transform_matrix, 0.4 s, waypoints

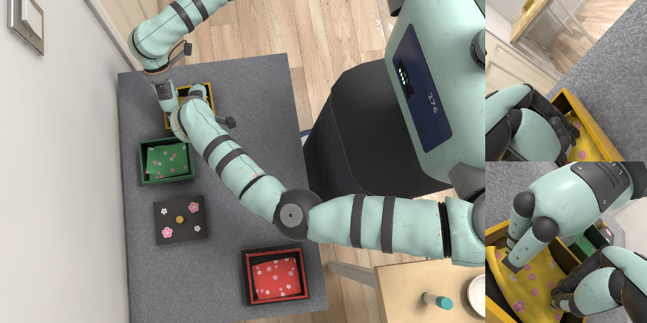R 546 -191 20, 0 0 -100, 7 100 0, 0, tips 12 35 105, 17 42 105, 3 42 105. L 476 -187 25, 0 0 -100, 7 100 0, 0, tips 18 -37 68, 15 -41 105, 5 -37 63. Base. Camera 440 169 918, -3 -21 -98, -97 23 -2
right matrix: -0.998 0.069 -0.003 0.546 0.069 0.998 0.001 -0.191 0.003 0.000 -1.000 0.020; gripper: 0.000; thumb: 0.012 0.035 0.105; index: 0.017 0.042 0.105; middle: 0.003 0.042 0.105
left matrix: -0.997 0.071 -0.003 0.476 0.071 0.997 -0.005 -0.187 0.003 -0.005 -1.000 0.025; gripper: 0.000; thumb: 0.018 -0.037 0.068; index: 0.015 -0.041 0.105; middle: 0.005 -0.037 0.063
base: 0.000 0.000 0.000

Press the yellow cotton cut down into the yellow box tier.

right matrix: -0.997 0.077 -0.004 0.546 0.077 0.997 -0.001 -0.191 0.003 -0.002 -1.000 0.019; thumb: 0.013 0.039 0.103; index: 0.018 0.038 0.105; middle: 0.003 0.042 0.104
left matrix: -0.997 0.072 -0.002 0.474 0.072 0.997 -0.007 -0.196 0.001 -0.007 -1.000 0.025; thumb: 0.020 -0.038 0.068; middle: 0.005 -0.036 0.063
base: 0.000 0.001 -0.001
